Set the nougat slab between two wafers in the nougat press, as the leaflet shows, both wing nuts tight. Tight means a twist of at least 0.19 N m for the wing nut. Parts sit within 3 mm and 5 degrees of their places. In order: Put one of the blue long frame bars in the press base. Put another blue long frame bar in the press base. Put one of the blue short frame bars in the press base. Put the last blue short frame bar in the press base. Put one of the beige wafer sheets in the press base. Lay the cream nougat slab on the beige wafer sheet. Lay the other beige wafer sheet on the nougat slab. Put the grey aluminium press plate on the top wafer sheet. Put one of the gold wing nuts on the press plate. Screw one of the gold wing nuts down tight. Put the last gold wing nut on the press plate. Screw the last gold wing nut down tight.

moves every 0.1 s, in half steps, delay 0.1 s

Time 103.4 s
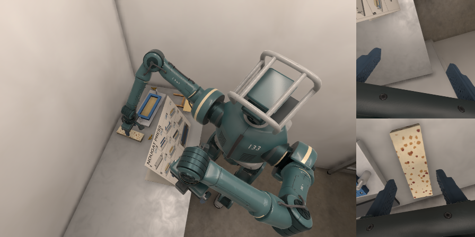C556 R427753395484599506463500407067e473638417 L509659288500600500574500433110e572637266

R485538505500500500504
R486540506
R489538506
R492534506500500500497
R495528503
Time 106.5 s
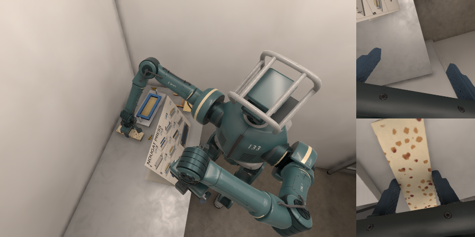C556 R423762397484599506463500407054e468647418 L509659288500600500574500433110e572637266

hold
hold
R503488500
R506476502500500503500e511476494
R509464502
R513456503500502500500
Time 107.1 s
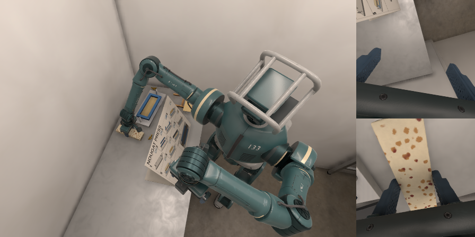C556 R424759397483598506463500407054e470643417 L509659288500600500574500433110e572637266

R515450508500506500500
R518448516500512500500
R517454520500518500500
R514462520500524500500
R513470522501528499500
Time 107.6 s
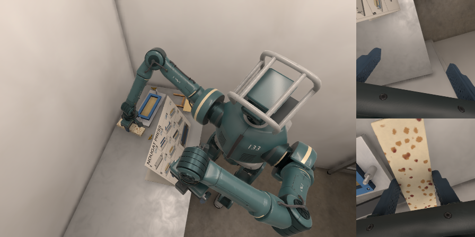C556 R428747400484598508454499411054e477634420 L509659288500600500574500433110e572637266

R513478522501528499500
R513486522500528500500e511482491
R513494525499528501500
R511496526499528501500
R513498528500528500500
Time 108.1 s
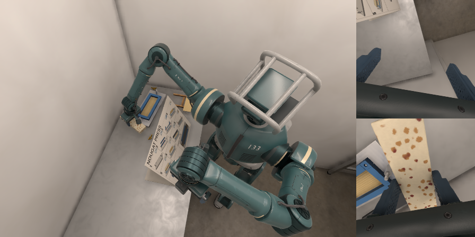C556 R431743406486598511433499426054e480630419 L509659288500600500574500433110e572637266

R512496529500528500500
R512498529500528500500
R513498530500528500500
R514498529501526499500
R517498529501526499500
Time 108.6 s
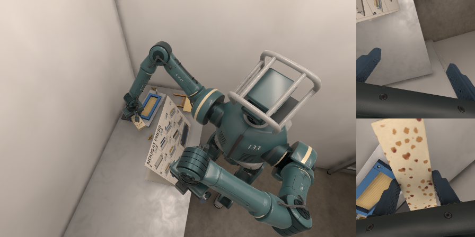C556 R434743414490598514417499445054e482628419 L509659288500600500574500433110e572637266

R516498527500528500500
R513496530500528500500
R512496532500528500500
R510496533500528500500
R513498533500528500500
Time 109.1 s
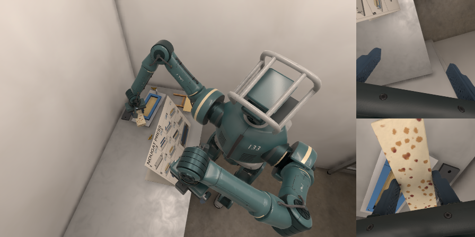C556 R437743422494599516405500467054e483627420 L509659288500600500574500433110e572637266

R516498533501528501500
R517498532501528501500
R518496534501526499500e503496500
R516498536500528500500
R518498537500528500500
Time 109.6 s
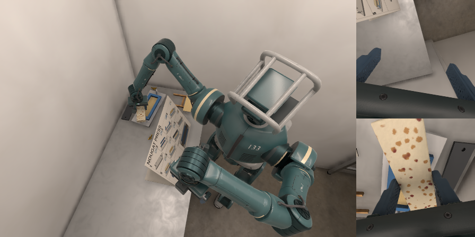C556 R442742432498598518400499494054e485626421 L509659288500600500574500433110e572637266

R518498537500528500500
R519498539500528500500
R519502539500528500500
R521506543500528500500
R521510548500526500500
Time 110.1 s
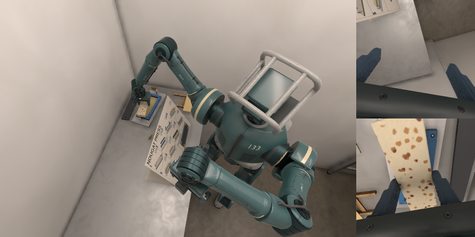C556 R446743442503599517402499520054e486627424 L509659288500600500574500433110e572637266

R520516550500524500500
R520526544500522500500
R511532526500514500500
R505534510
R500528500
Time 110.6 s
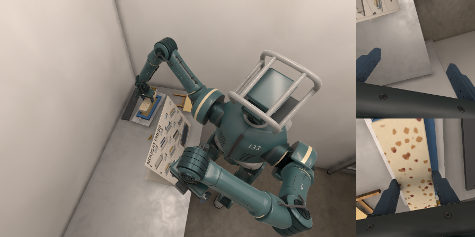C556 R450749450505599516406499534054e484632429 L509659288500600500574500433110e572637266

R501520499
R500510500
R500502500
hold
hold
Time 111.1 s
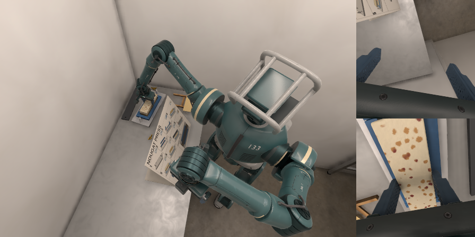C556 R450753450505599516406499534054e483634429 L509659288500600500574500433110e572637266

hold
R499502499
R500504497
R498506496
R497506497
R497506497
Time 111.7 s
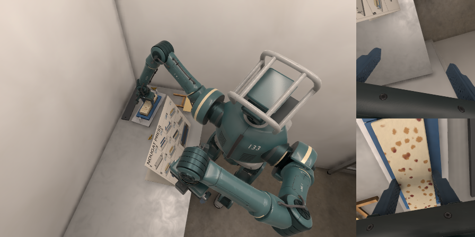C556 R449755450505599516406499534054e482635429 L509659288500600500574500433110e572637266

R499504499500502500500
hold
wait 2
R501500499
hold
R501502499500498500500
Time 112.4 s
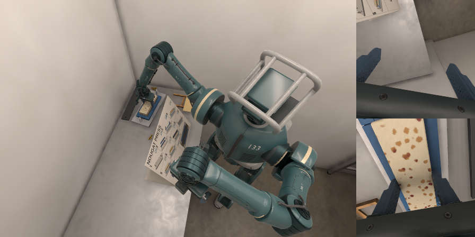C556 R449756450505599516406499535054e481636429 L509659288500600500574500433110e572637266

R501502499
R501504499
R501504499
R499506499
R500508500
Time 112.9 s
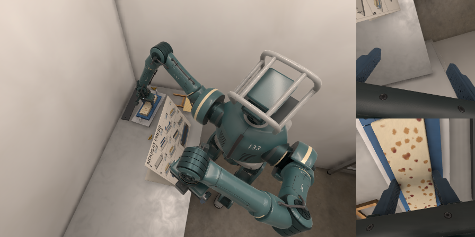C556 R449757449505599515406500534054e481637429 L509659288500600500574500433110e572637266

R500510500
R500508500
R500508497
R500498500
hold
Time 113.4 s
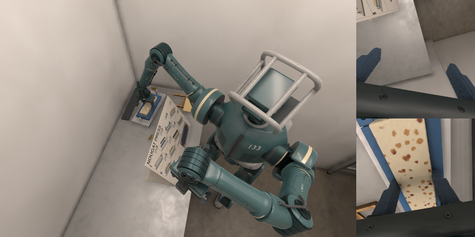C556 R449758449505599516406500534054e480638429 L509659288500600500574500433110e572637266

hold
hold
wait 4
R501496501
hold
R501498501
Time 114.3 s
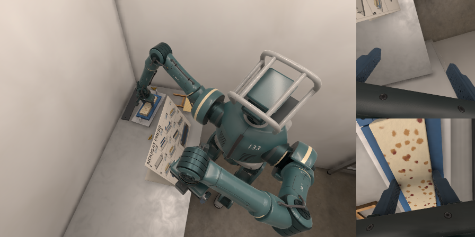C556 R450758450505599516406499534054e480637429 L509659288500600500574500433110e572637266

R501500501
R501502501
hold
R500502500
R500504500
R500498500
hold
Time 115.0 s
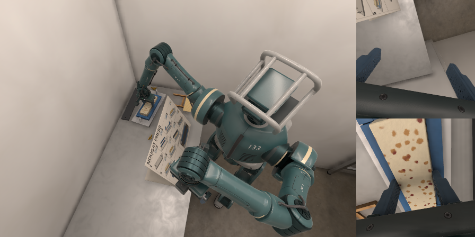C556 R450758450505599516406500534054e480638430 L509659288500600500574500433110e572637266

hold
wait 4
R501500501
R501500501500502500500
R502500504
R500500506
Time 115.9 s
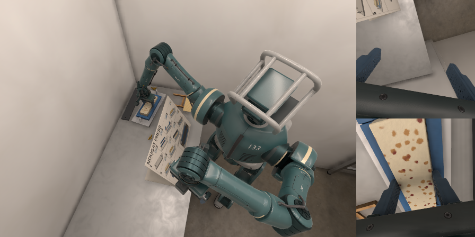C556 R450758450506599516406499535054e480638430 L509659288500600500574500433110e572637266

hold
hold
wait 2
R500502500
hold
R500504500
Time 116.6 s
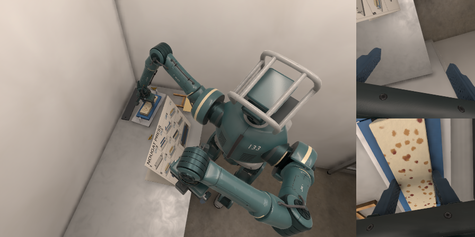C556 R450758451506598516406500535054e480638430 L509659288500600500574500433110e572637266

R500504500
R500504500
R499504499
R499504499
R499504499
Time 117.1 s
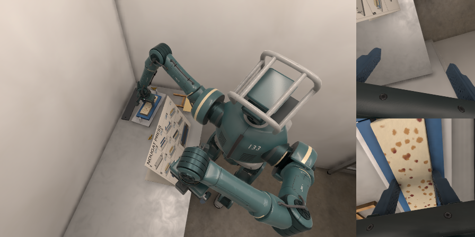C556 R450759451506598516406500535054e479639430 L509659288500600500574500433110e572637266

hold
hold
hold
R499502499501500501500
R499502499503500500500
hold
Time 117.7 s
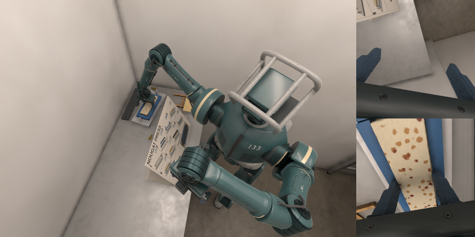C556 R450759451506598517406500535054e479639429 L509659288500600500574500433110e572637266

hold
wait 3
R497504497
R496504496
hold
hold
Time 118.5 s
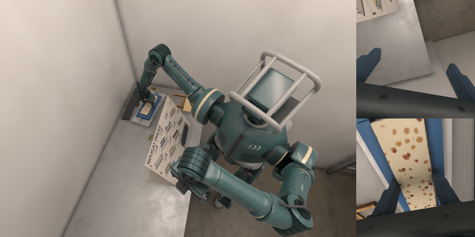C556 R450759450506598518406500535054e478639429 L509659288500600500574500433110e572637266

hold
R499504499499500501514
R497502497499500501512
hold
R501500499500500500503
R503498500
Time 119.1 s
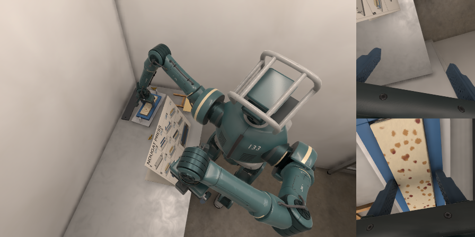C556 R449759450506598517406499535066e479639429 L509659288500600500574500433110e572637266

R503492500
R500484500
R500476500
R506472500
R507472498
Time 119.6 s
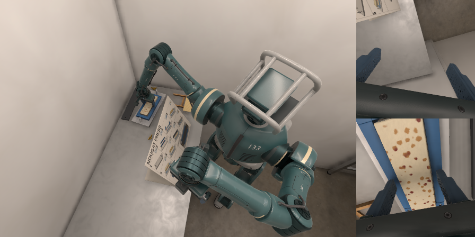C556 R450756450506598518406499535068e481635428 L509659288500600500574500433110e572637266

R504482498
hold
R501500501
hold
R503500500
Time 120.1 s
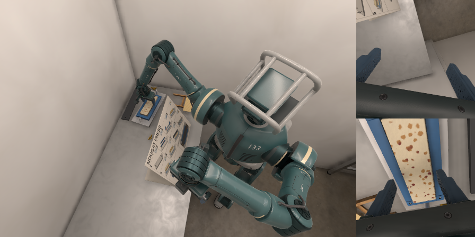C556 R450752450506598517406499535068e483633428 L509659288500600500574500433110e572637266

R514498505
R529494512500498500500
R545490521499496499500
R560488526499496499500
R572492527499496499500
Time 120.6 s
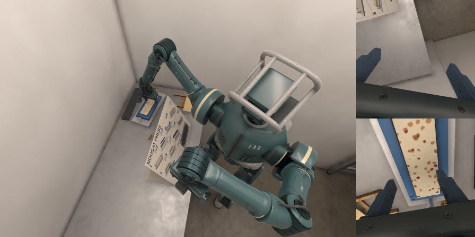C556 R458751453506598517406500533068e487630430 L509659288500600500574500433110e572637266

R578494527500496500500
R579498525500494500500
R578502524
R578506524500496500500
R579506522500496500500
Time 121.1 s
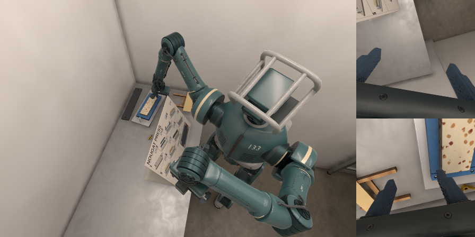C556 R477750460505598517404500529068e496626434 L509659288500600500574500433110e572637266

R582504514499494499500
R581500502
R579500492501496499500
R577502485501496499500
R578504481500496500500
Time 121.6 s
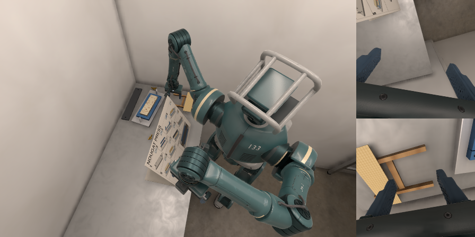C556 R498751462504598517403500525068e500624434 L509659288500600500574500433110e572637266

R581504478500498500500
R574504477500498500500
R563504481
R545502486
R531500490
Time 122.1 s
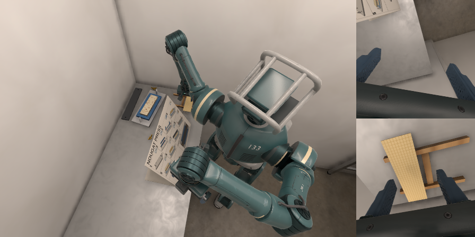C556 R516752457504598517403499523068e497626434 L509659288500600500574500433110e572637266

R517500493
hold
hold
hold
R499504507500498500500
R499508513
